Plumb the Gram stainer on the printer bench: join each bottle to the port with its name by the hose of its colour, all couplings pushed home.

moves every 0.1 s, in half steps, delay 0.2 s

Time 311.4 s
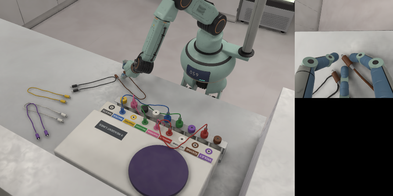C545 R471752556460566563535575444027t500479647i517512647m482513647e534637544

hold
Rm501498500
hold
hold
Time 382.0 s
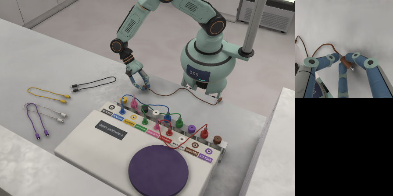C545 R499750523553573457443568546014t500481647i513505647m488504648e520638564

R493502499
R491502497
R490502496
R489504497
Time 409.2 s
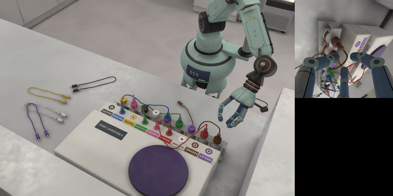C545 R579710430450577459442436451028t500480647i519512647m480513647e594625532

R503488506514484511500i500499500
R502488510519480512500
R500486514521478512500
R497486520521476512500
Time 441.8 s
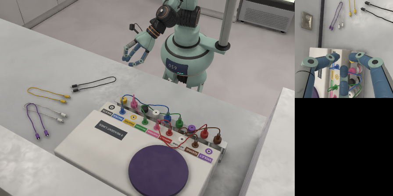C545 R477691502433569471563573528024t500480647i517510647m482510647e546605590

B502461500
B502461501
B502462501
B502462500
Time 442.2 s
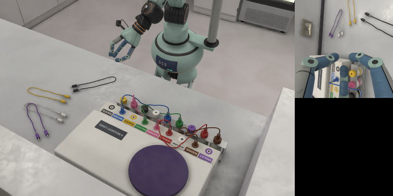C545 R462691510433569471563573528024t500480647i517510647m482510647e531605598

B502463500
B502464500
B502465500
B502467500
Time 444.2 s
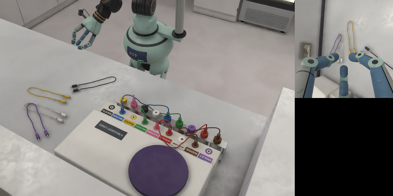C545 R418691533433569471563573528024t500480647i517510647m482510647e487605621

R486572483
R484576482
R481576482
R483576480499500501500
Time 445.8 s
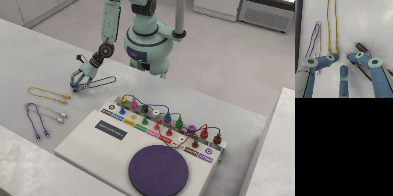C545 R409747521433568471562573528024t500480647i517510647m482510647e469630580

hold
hold
R499502499
R499504499500502500500
R499508499
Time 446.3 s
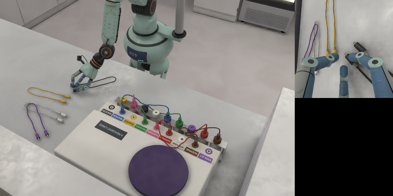C545 R409748521433568471562573527024t500480647i517510647m482510647e468631580

R499510499500504500500
R499512499
R499512499
R499510499
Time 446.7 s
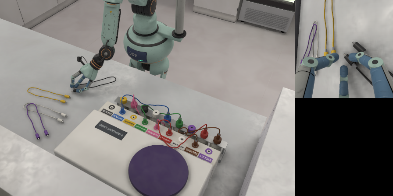C545 R409750521432568473563573526024t500480647i517510647m482510647e468632579

R499510501
R499508501
R500506500
R500506500
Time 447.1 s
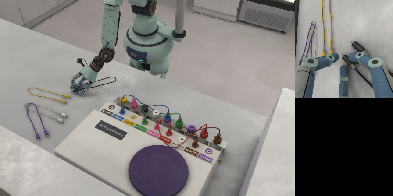C545 R408752521432568473563573526024t500480647i517510647m482510647e467634577

hold
R500500500
Ri501502500m500502500
Rm500502500
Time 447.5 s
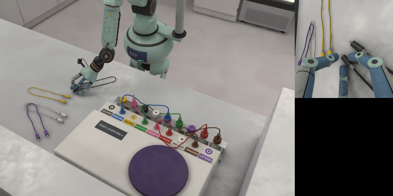C545 R408753521432568473563573526023t500480647i517509646m483508646e467634577

hold
Ri501502501
Rm500502501
hold
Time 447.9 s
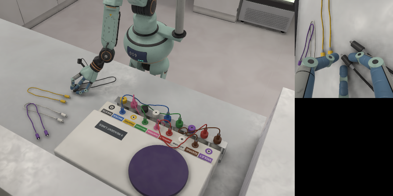C545 R408753521432568473563573526024t500480647i517509646m483509646e467634577

R500502500
hold
R500504500
Rm499503501
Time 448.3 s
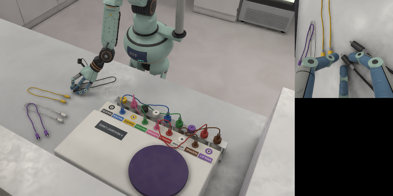C545 R408753521432568473563573526023t500480647i517509646m483509647e467634577

hold
Ri501503501
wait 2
R497502500m499504501
Ri501504501
Rm499504500
hold
R500502500i501503501
Rm499504501
hold
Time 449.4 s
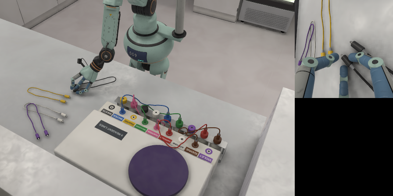C545 R408753521432568473563573526024t500480647i517510646m483510646e467634577

Ri494496501m506496501
Rm505496501
Ri495497500
Rm503498500
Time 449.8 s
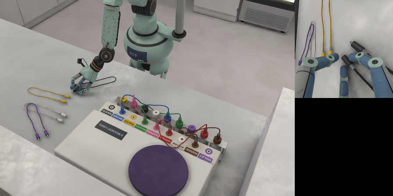C545 R408752521432568473563573526023t500480647i516510647m483510647e467634577

Ri497499500m503499500
Rm504499500
Ri496499500
Rm504499500
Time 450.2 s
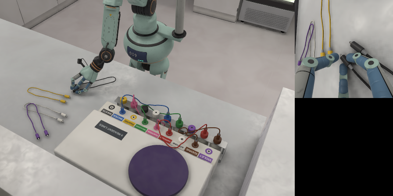C545 R408753521432568473563573526018t500480647i513507648m486507648e467634577

hold
hold
hold
Rt500505500i488495494m511495494
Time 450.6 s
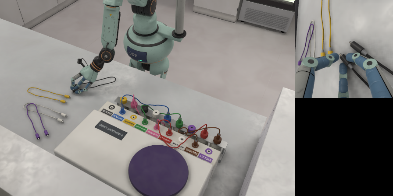C545 R408753521432568473563573526017t500480647i513506649m487506649e467634577

Ri487494493m512495494
Ri487495494
Ri489498495m511499495
Rm511500496
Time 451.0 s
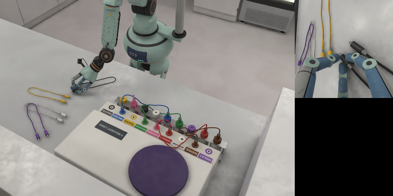C545 R408753521432568473563573526012t500483647i512504648m487504648e467634577

hold
hold
hold
hold
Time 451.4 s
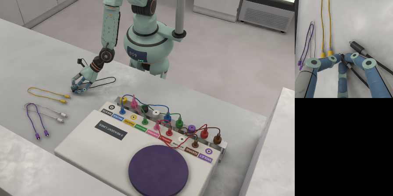C545 R408753521432568473563573526011t500485647i512503648m488503648e467634577

R500496500
R499492501
R500480500497502500500
R503466500493504502500
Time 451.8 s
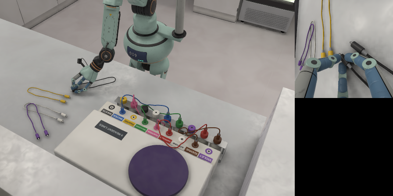C545 R408752521432568473563573526011t500485647i512503648m488503648e467634577

R509444506487506502500
R516426510482510499500
R521424515476516496500
R527434521474520495500
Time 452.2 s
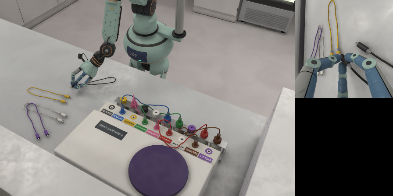C545 R409743522431566471564575518011t500485647i512503648m488503648e470629581

R529448522474522492500
R529456525474522492500
R530460524474520492500
R531462522476520490500
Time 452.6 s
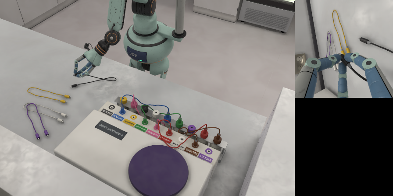C545 R415729526429563468568573493011t500485647i512503648m488503648e476619592

R533462521476520490500
R534462519473520490500
R533464518473520490500
R531464517474518489500
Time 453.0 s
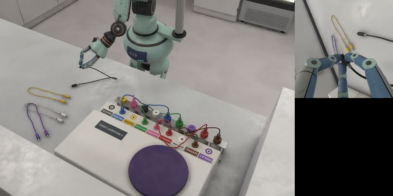C545 R422720531429562467570564469011t500485647i512503648m488504648e481613601

R533466515474518489500
R533466515473518490500
R533464515473516490500
R533464515473516488500
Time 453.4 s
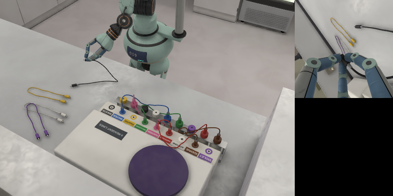C545 R430712535428560464568550447011t500485647i512503648m488504648e486608610

R536464515473514488500
R536462515472514489500
R536460515470514488500
R536460515472512486500
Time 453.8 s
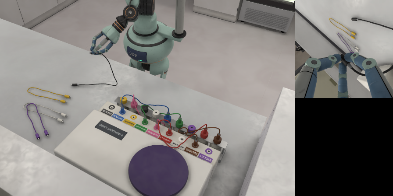C545 R438704538429558460565531431011t500485647i512503648m488504648e490605621

R536460512472510486500
R538462509472510486500
R538464509473510485500
R540464508471510483500
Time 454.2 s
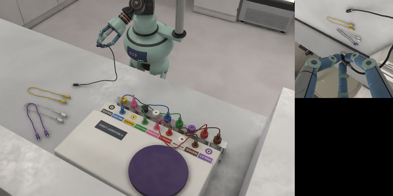C545 R446695541431555453560508420011t500485647i512503648m488504648e492603633

R540468505473510482500
R540470499473510482500
R542474494474510481500
R547478489476510479500
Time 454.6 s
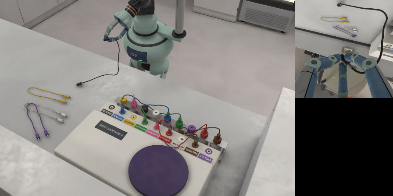C545 R455687542434553447553483417011t500485647i512503648m488504648e491602644

R548480485477510478500
R549484481478512476500
R552490472481514476500
R553496462481516476500
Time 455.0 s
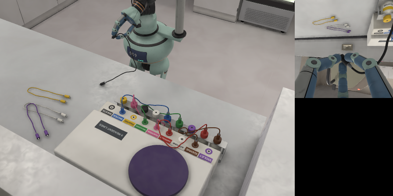C545 R465682539438554443541460418011t500485647i512503648m488504648e490602647

R552502455484518476500
R552508450487520476500
R549510447488522478500
R546512444488524480500
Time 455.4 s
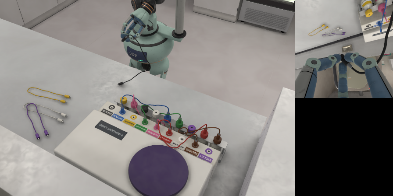C545 R477682531440557444521444420011t500485647i512503648m488504648e490602639

R540510444488526480500
R535510444487526482500
R529512442488526483500
R525514437488526483500
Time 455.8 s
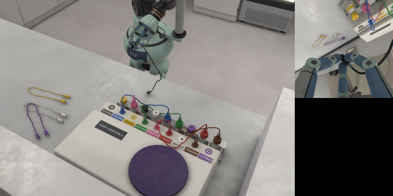C545 R486684519439562451497436424011t500485647i512503648m488504648e495604623

R520514433487526485500
R516514432486526486500
R512514431486526486500
R509514428486526486500
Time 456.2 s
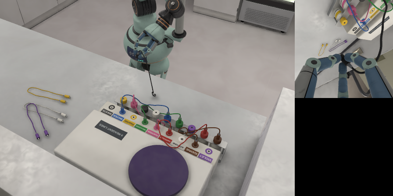C545 R492688505437565458474431433011t500485647i512503648m488504648e501609607

R506516425484526485500
R503520422483526486500
R503526419484526488500
R507534421484524488500
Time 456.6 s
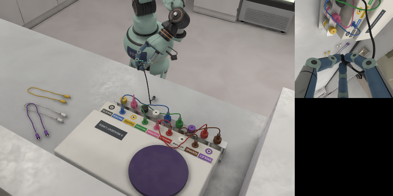C545 R493691489437568464453429448011t500485647i512503648m488504648e506617591

R506544431486520489500
R503548445490516493500
R501550467
R501550484499502499500
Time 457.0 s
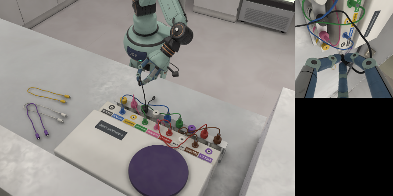C545 R495700473437571469438429465011t500485647i512503648m488504648e510631575

R499540496
R499528499
R499524501
R500524500
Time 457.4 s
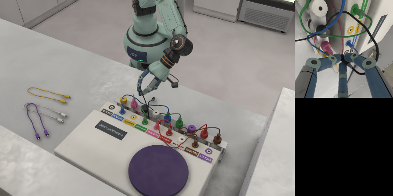C545 R494709470436571470437430468011t500485647i512503648m488504648e511638569

R500524500
R501524501
R501522501
R500522500
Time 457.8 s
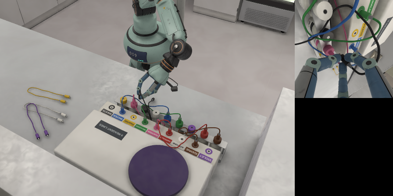C545 R494715470437571470437430468011t500485647i512503648m488504648e512640567

R499524501
R499524501
R499524501
R501522499
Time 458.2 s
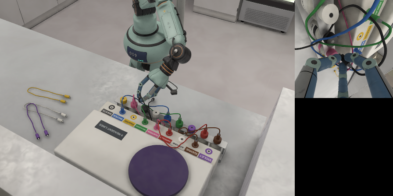C545 R494720470437571469437430468011t500485647i512503648m488504648e512641566

R508516497
R515508493
R520502491
R521500490
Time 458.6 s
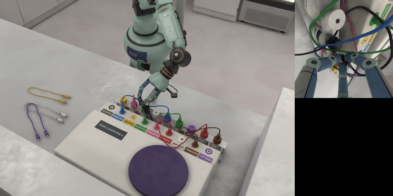C545 R496724470437571469437430468011t500485647i512503648m488504648e512643565

R521500490
R520500491
R508500497
R496498501
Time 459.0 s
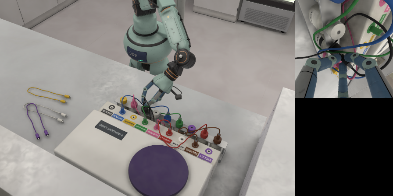C545 R500724468437571470437430468011t500485647i512503648m488504648e515646564

R492498503
R494500503
hold
hold
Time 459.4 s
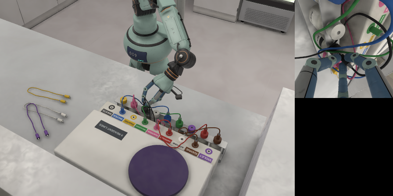C545 R500724468437571469437430468011t500485647i512503648m488504648e515646564

R501502501497500503500
R503502500494500503500
R503502500
hold
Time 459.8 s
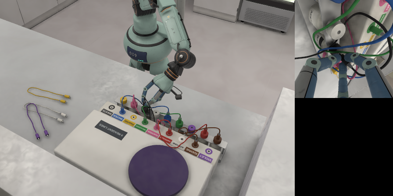C545 R500724468436570468438429469011t500485647i512503648m488504648e515646564

hold
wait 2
R500500500499500499500
R500500500497500497500
hold
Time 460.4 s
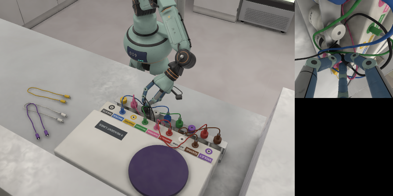C545 R500724468436569468438428469011t500485647i512503648m488504648e515646564

R501502501
hold
R501502499
R500504500
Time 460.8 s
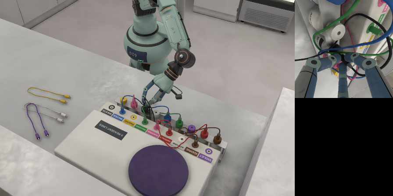C545 R500724468437570467437428470011t500485647i512503648m488504648e515645564

R500504500
R500504500
R500504500
R500506500
